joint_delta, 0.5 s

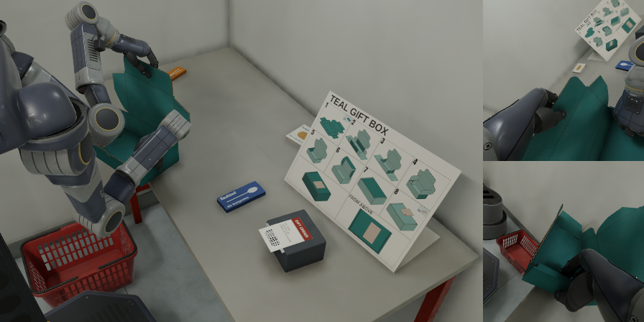R joints -49 23 30 79 27 -88 -73, 391 85 834, 0 4 -100, -8 100 4, 18, tips 13 23 124, 21 54 126, 4 57 122, -13 58 122, -28 57 109. L joints -40 55 65 120 -19 -112 -62, 461 202 1061, 10 -3 -99, -93 36 -11, 0, tips 17 -62 119, 19 -77 126, 1 -64 126, -13 -65 120, -27 -87 110. Torso joints 633. Base. Camera -60 -914 1774, 47 59 -66, 78 -63 0

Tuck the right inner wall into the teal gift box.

R530538523457479485456485t507543482i497469482m500499500r501494497l500500499 L493509482447487546532500t493478484i502510499m505525486r500500500l500498500 B500500500
